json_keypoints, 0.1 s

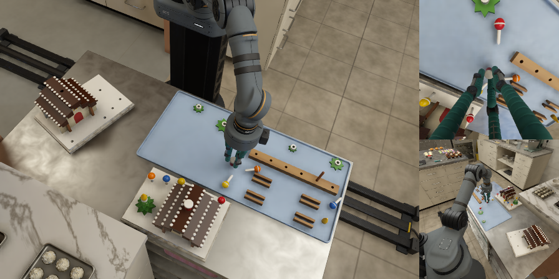R 523 415 44, 0 -1 -100, -96 29 -1, 22. Base. Camera 1060 494 1008, -50 -16 -85, -42 90 8
{"arm": {"points": [522.2, 415.9, 164.2, 542.9, 409.0, 44.4, 502.6, 421.0, 44.1]}, "base": [0.0, 0.0, 0.000]}

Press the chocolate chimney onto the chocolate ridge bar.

{"arm": {"points": [522.2, 415.9, 164.7, 540.7, 409.6, 44.9, 504.7, 420.4, 44.6]}}
